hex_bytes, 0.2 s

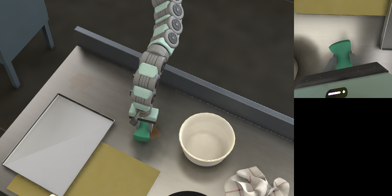R -35 1709 979, 0 100 0, -97 0 26, 42. Base. Camera 1729, -1 83 55, 100 1 0

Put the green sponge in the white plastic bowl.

7FE68080C800800800A26800800800
